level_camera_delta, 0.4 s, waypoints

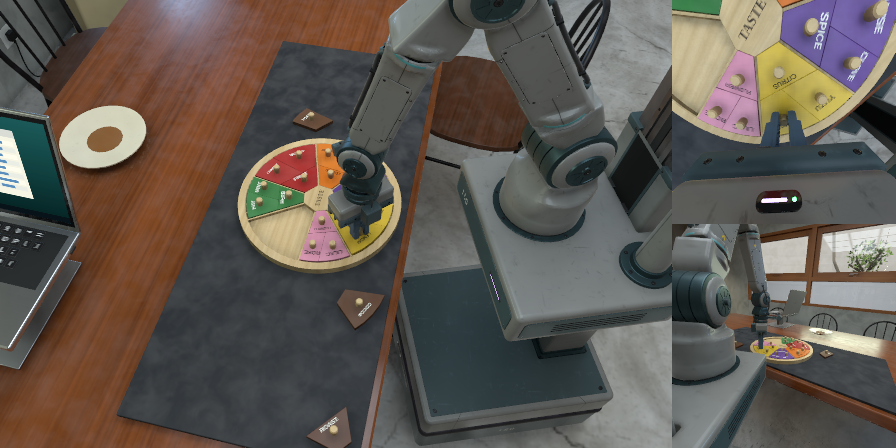R 37 890 600, 0 100 0, 86 0 51, 11. Base. Camera 1661, -1 82 57, 100 1 0

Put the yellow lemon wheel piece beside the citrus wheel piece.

R500501501500500500513 B500500500
